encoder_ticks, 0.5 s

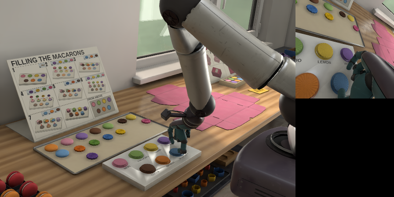R joints -24 58 -40 125 -21 -29 63, 460 -122 30, 0 0 -100, 84 -54 0, 29, tips 16 16 107, 17 77 107, 6 43 69, -10 41 61, -21 40 56. Torso joints 730. Camera -111 797 599, 57 -74 -34, -77 -63 7
1779,2713,1587,3471,1809,1719,2763,29,16,16,107,17,77,107,6,43,69,-10,41,61,-21,40,56,730

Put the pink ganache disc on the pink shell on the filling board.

2013,2660,1712,3241,1504,1849,2831,29,15,16,108,16,78,107,7,43,74,-10,40,65,-21,40,59,729
